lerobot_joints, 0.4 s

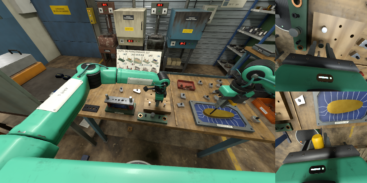R joints 85 82 -76 124 -86 97 -138, 438 -412 215, 0 1 -100, 0 -100 -1, 19. L joints 87 2 -101 82 -91 79 -14, 548 -117 75, -1 0 -100, 100 -9 -1, 34. Torso joints 678. Base. Head 3 46. Camera 136 1 611, 69 4 -72, 5 -100 0
{"right_j1.pos": 84.9, "right_j2.pos": 81.5, "right_j3.pos": -76.4, "right_j4.pos": 123.5, "right_j5.pos": -85.8, "right_j6.pos": 97.2, "right_j7.pos": -138.0, "right_grip.pos": 17, "left_j1.pos": 87.4, "left_j2.pos": 1.6, "left_j3.pos": -100.6, "left_j4.pos": 82.4, "left_j5.pos": -90.7, "left_j6.pos": 78.8, "left_j7.pos": -14.4, "left_grip.pos": 31, "t1.pos": 678.4, "forward.pos": 0.0, "left.pos": 0.0, "turn_left.pos": 0.0, "pan.pos": 2.9, "tilt.pos": 45.7}

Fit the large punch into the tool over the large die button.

{"right_j1.pos": 84.9, "right_j2.pos": 81.5, "right_j3.pos": -76.4, "right_j4.pos": 123.5, "right_j5.pos": -85.8, "right_j6.pos": 97.2, "right_j7.pos": -138.0, "right_grip.pos": 10, "left_j1.pos": 87.4, "left_j2.pos": 1.6, "left_j3.pos": -100.8, "left_j4.pos": 82.5, "left_j5.pos": -91.1, "left_j6.pos": 78.6, "left_j7.pos": -13.6, "left_grip.pos": 0, "t1.pos": 678.4, "forward.pos": 0.0, "left.pos": 0.0, "turn_left.pos": 0.0, "pan.pos": 3.0, "tilt.pos": 45.7}
